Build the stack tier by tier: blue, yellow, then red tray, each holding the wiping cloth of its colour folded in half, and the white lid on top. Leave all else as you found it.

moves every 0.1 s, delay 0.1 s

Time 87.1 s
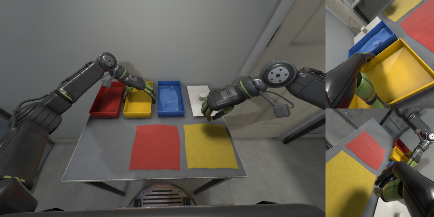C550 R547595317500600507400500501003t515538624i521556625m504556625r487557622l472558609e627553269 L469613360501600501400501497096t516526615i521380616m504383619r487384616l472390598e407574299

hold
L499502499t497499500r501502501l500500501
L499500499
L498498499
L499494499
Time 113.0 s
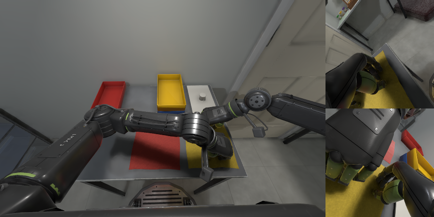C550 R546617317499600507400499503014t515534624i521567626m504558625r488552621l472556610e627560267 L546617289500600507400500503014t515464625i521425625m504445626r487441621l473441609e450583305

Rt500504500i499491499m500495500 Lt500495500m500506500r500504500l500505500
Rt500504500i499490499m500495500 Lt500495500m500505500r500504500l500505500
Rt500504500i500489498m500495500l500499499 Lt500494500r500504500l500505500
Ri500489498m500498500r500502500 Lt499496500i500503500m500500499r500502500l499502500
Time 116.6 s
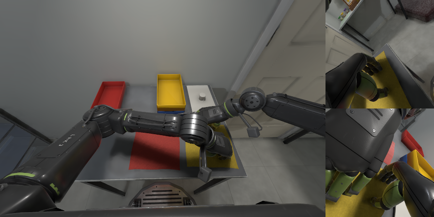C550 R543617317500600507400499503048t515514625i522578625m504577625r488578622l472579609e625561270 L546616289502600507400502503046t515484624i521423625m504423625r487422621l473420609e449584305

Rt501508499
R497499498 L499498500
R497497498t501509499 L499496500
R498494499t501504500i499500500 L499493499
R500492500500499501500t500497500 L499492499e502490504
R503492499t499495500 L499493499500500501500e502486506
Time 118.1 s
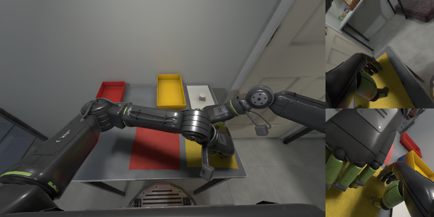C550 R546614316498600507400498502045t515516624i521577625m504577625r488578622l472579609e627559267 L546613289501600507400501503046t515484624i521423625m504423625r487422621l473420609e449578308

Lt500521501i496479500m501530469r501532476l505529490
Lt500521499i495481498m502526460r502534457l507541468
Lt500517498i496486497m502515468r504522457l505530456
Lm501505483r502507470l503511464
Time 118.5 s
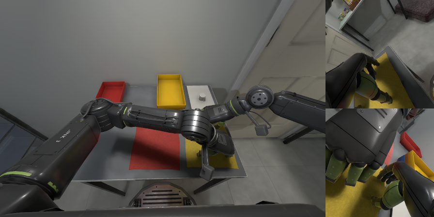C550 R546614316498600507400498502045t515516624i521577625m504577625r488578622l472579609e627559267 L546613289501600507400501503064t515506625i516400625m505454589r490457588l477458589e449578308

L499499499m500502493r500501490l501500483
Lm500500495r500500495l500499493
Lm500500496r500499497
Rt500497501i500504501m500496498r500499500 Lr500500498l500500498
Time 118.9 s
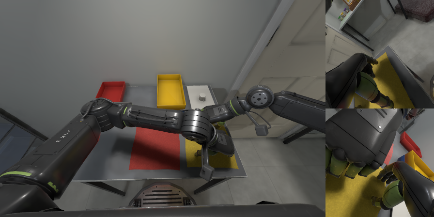C550 R546614316498600507400498502045t515516624i521577625m504577625r488578622l472579609e627559267 L546613289501600507400501503072t515512623i515394624m506457576r490460569l479461561e449578308

Rt500488502i498514502m500480487r500485494l501494499 Lm500500499r500500498
Rt500480501i496523500m501472472r501467476l504476492 Lr500500499
Rt500477498i495522497m502473458r502465457l507461471
Rt500483497i496514496m502486464r501478454l505468456
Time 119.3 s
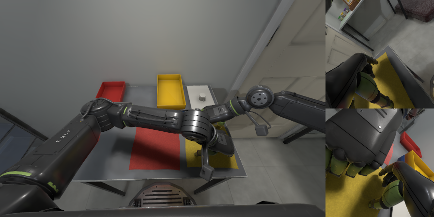C550 R546614316498600507400498502058t515501626i518596627m505553605r489553607l475563605e627559267 L546613289501600507400501503072t515512623i515394624m506457574r490460566l479461560e449578308

Rr501494473l503485462
Rm500499492r500500487l500498479
Rr500501496l500501493
Rm500500498r500501497l500501497
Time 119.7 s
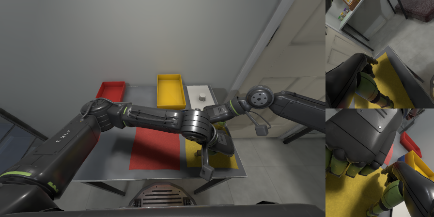C550 R546614316498600507400498502069t515488623i515601625m506544576r490540569l479538562e627559267 L546613289501600507400501503072t515512623i515394624m506457574r490460566l479461560e449578308

Rr501500498
hold
Rr500500499
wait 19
R500500500t500514501i500491500 L499500499t500485502i500509502
Rt500517501i500489500 Lt500482502i500511502
R501501501501501500500t500515501 L499502499t500484501i500512501
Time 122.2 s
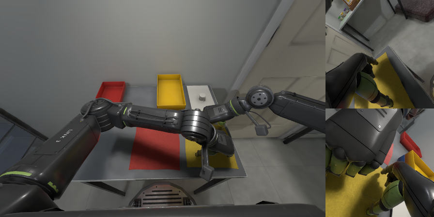C550 R546614316498600507400498502060t515495624i515597626m506544574r490540566l479539560e627559267 L546614289501600507400501503062t515505624i515400625m506457574r490460566l479461560e449578308

R501502502t500513500i500490500 L499503500t500489500i500511500
R501503502500501499500t500514500i500487500 L499504500500501500500t500488500i500510500
R501503502500501499500t500507500i500487500 L499504500t500493500i500511500
Rt500504500i500496500 L499503500t500495500i500511500
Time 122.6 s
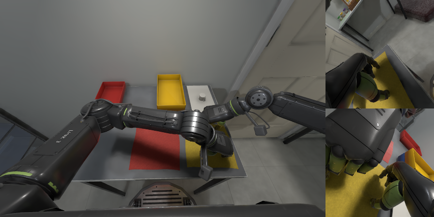C550 R547616318499600507400499503034t515513624i515581625m506544574r490540566l479539560e627560267 L546615289501600507400501504038t515488625i515414626m506457574r490460566l479461560e449579307

R500500500t500502500i500497500 Lt500497500i500504500
R500500500 L499500499i500504500
Rt500499500i500498500 Lt500498500
Rt500506499i500492499m500500499r500500499l500500499 Lt500498499i500505499
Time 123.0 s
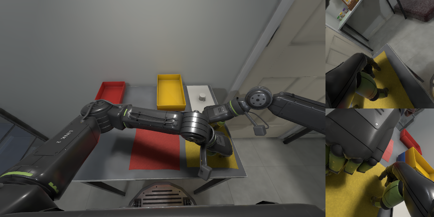C550 R547616318499600507400499504030t515516624i515577625m506544574r490540566l479539560e627560267 L546616289501600507400501504031t515485625i515421626m506457574r490460566l479461560e449579307

Rt500501500i500499500m500499500r501500500 Lt501490498i501513498m500500497r500499498l500499498
Rt500507499i500494499m500500499r500500499 Lt500499500i500501500m500499500r499500500l500499500
R499500499t500499500i500504500m500500501r500500501 L499501499i500497501m500500501
R499502499i500503500 L499502499r500500501l500500501
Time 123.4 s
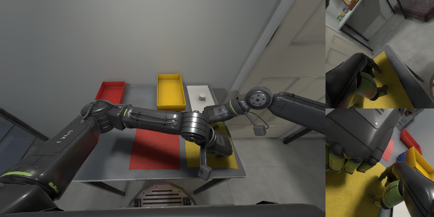C550 R547616318499600507400499504023t515520624i515572625m506543573r490540565l478539559e627560267 L546616289501600507400501504022t515479624i515428625m506456573r490460565l478461559e449579307

R499503499t500497501 L499503500
R499503500 L499503500
R500503500 L499504500
R500504499 L499504500
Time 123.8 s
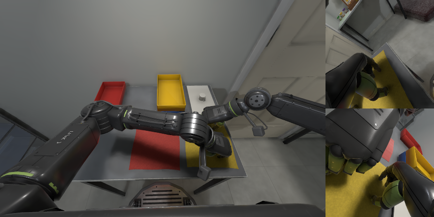C550 R547618318499600508400499504027t515518624i515576625m506544574r490540566l478539559e627560267 L546618289501600507400501504027t515482624i515424626m506457575r490460566l478461560e449580307

hold
Li500499499
R500503500 L499504500
Rt500499500
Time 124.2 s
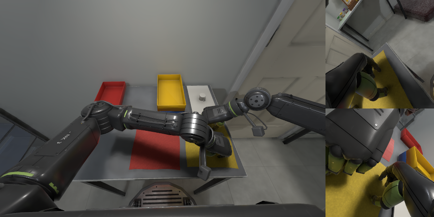C550 R547618318500600508400499504027t515518624i515576625m506544574r490540566l478539559e627560268 L546618289501600507400501504027t515482624i515424625m506457575r490460566l478461560e449580307

hold
Lt501501500
Li499499501
hold
Rt500498500
R500503500500500500500 L499504501500500501500t502500501
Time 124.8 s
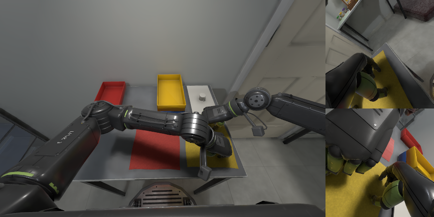C550 R547618318500600508400499504027t515518624i515576625m506544574r490540566l478539559e627560268 L546618289501600507400501504027t514483624i515424625m506457575r490460566l478461560e449580307

R500503500500500499500
Rt500499501 L499503501
hold
Rt500499501 Li500498500
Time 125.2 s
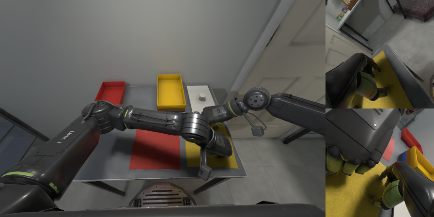C550 R547618318500600508400500504027t515518624i515576625m506544574r490540566l478539559e627560268 L546618289500600507400500504027t515483625i515424625m506457575r490460566l478461560e449580307

Lt502500500
hold
Ri499500501
Rt500504500i500496501 Lt501495500i500504501
R500504500499500499500t500505500 Li500504500
R500504500t500506500i500494500 Lt500494500i500505500
Rt500506499i500493499 L498504500t500495500i500507500
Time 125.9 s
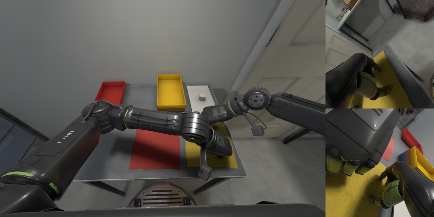C550 R547617318501600508400500504025t515519625i515575626m506544574r490540566l478539559e626560268 L546617289501600507400500504024t515480625i515425626m506457575r490460566l478461560e449580307

R501503500t500506499i500492499 Lt500494500i500506500
Lt500494500i500507500
R502504500 L498504501t500493499i500509499
Rt500503500 Lt500492499
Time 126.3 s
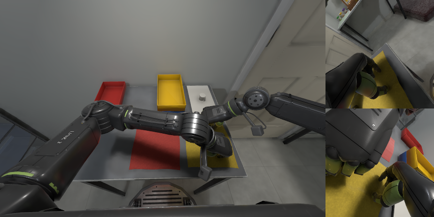C550 R547617318500600507400500504017t515526624i514574626m506544574r490540566l478539559e626560268 L546617289501600507400500504023t515479625i514426626m506457575r490460566l478461560e449580307

Li501510499
Lt500495500
Rt500503500i501497499 Li501510499
Lt500496500
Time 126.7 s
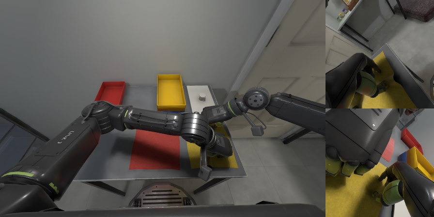C550 R547618318500600507400500504015t515529624i514574626m506544574r490540566l478539559e626560268 L547617289501600507400501504014t515471624i514427626m506457575r490460566l478461560e449580307

Ri501498500 Lt500496500i501510499
R501503500t500503500i501499500 Lt500495500i501511499
Ri500499500 Lt500494500
Rt499503500 Lt500493499i501512499
Rt500503499i501494499r500500499 Lt500492499i502511499
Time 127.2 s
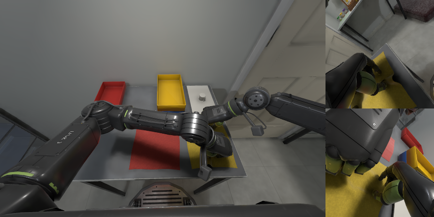C550 R547618318501600507400500504013t516531624i515575625m506544574r490540566l478539559e626560268 L546617289501600507400501504010t515469625i514431627m506457575r490460566l478461560e449580307

Rt501513496i502484497m500500497r500500497l501500498 Lt500492499i501510499
Rt502522492i503475494 Lt500495500
Rt502521491i503475493m500500497r500500497l501500497 Lt500496500i501505499
Rt501514494i502483494m500500497r500500497 Lt500496500
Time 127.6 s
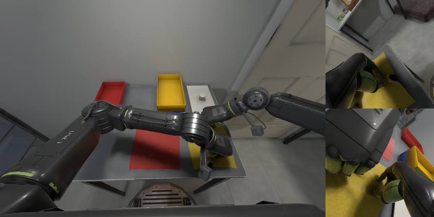C550 R547618318501600507400500504003t516538622i516569624m506544573r490540565l479539558e626560268 L547617289501600507400501504000t515461625i515436627m506457575r490460566l478461560e449580307

Rt501512495m500500497r500500497l500500498 Lt500494500
Ri502487496m500500497r500500497l500500498
Rt502513495i503486496m500500497r500500497l500501498 Lt500495500
Rt502513495i503485495m500500497l500501498 Lt501493497i502515496m500500499r500500499l501500499
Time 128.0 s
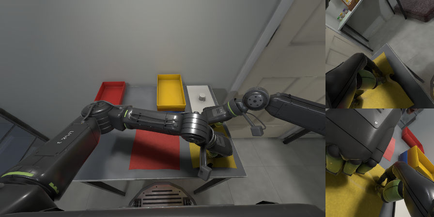C550 R547618318501600507400501504000t516545620i516560622m506544569r490540561l479540555e626561268 L546617289501600507400501504000t515456625i515436627m506457575r490460566l478461560e449580307

Rt501514494i502484494m500500497r500501497l500501498 Lt502482492i504526491m500500497r500500497l501500497
Rt501515494m500500497l500501498 Lt503475488i506534486
Ri502483494l500501498 Lt502479490m500500497r500500497
Rm500501498r499501499 Lm500500497r500500497l501500498
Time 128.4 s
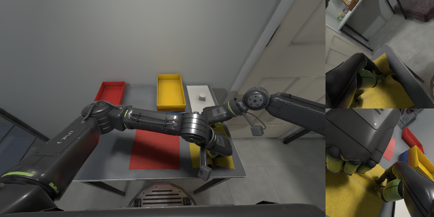C550 R547618318501600507400501504000t516545621i516560623m506544565r490541558l478541552e626560268 L546617289501600507400501504000t516449623i516442626m506456573r490460564l479461557e449580307

Rt502516493 Lm500500497l501500498
Rt502517493i503482493r500501499 Lm500500497r500500497l500500498
Rr500502499 Lm500500497r500500497l500500498
Lm500500497l500500498
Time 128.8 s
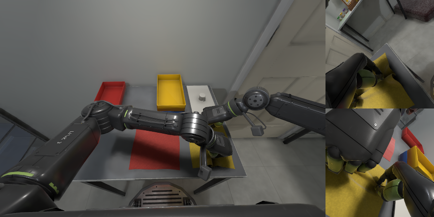C550 R547618318501600507400501504000t516545622i516559624m507545563r490542556l478542551e626560268 L546617289501600507400501504000t516448623i516442626m506456569r490460560l479460555e449580307

Rt502518492i503481492 Lm500500497r500499497l500499498
Lm500500497l500499498
R499502501501500500500 L497503500m500500497
Lm500500497r499499499l500499499
Lm500500497l500499499
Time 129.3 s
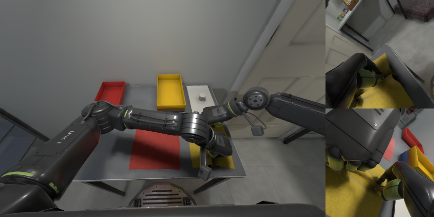C550 R547618318501600507400501504000t516545622i516559624m507545563r490543556l478542551e626560268 L546617289501600507400501504000t516449623i516442626m506455566r490459557l479459552e449580307

Lr499499499
Lm500500498r500498499
hold
hold
R499501500
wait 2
R499499501 L497501500
R499497501t502516493i503483493 L497498500t502483491i505527488
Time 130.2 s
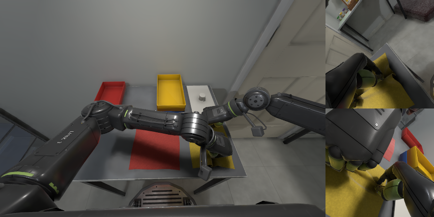C550 R547618318501600508400501504000t516546622i516560624m507545563r490543556l478542551e626560268 L546617289501600507400501504000t516449623i516442626m506455563r490457556l478458551e449580307

R499494500t502514494i503484494 L497495500t502484492i505525489
R499492499t502513495i503485495 L498493499t502485493i504523490
R499492499t501512495 L499493498i504522491
R499492499i502486495 L500493498t501485494i504521492e503489504
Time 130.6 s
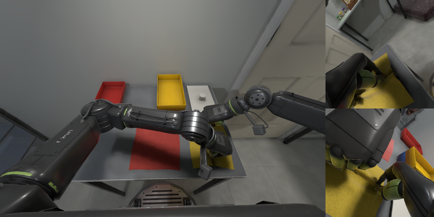C550 R547616318501600508400501504000t516546622i516560624m507545563r490543556l478542551e626560268 L546616289500600507400500504000t516450623i516443626m506455563r490457556l478458551e449579307

L500495499t501486494
hold
Lt502487493i504520492
Rt501511495
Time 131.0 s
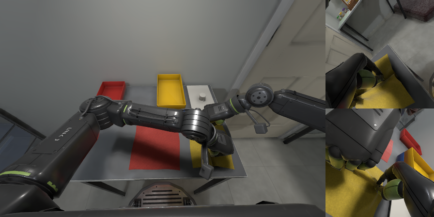C550 R547614318501600508400501504000t516546622i516560624m507545563r490543556l478542551e626559268 L546614289500600507400500504000t515451624i516444626m506455563r490457556l478458551e449576308

R499498499 L499498499i503519492
R499495499i502487495 L499495499t501487494e502493502
R499492499 L499492499e502487504
R499490499 L500491499e502485504
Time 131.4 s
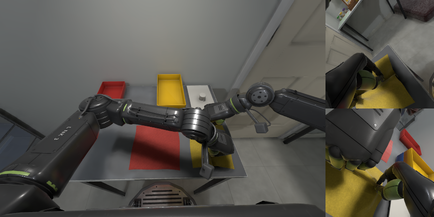C550 R547613318501600508400501504000t516546622i516560624m507545563r490543556l478542551e626559268 L546613289500600507400499504000t516452623i516445626m506455563r490457556l478458551e449575309

R499490498 L500490499e502486504
R500490499 L500490499e502489503
R500490499 L499491499
R499488500 L499490499
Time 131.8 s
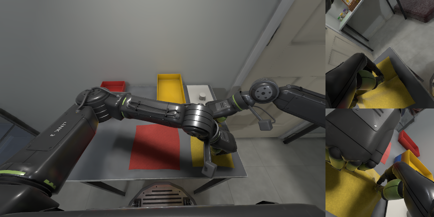C550 R547609318501600508400501504000t516546622i516560624m507545563r490543556l478542551e627558267 L546609289500600507400500504000t516452623i516445626m506455563r490457556l478458551e450569310

R498490500 L498491499t501487494e501487502
R498494500 L499494500
L499497500
hold
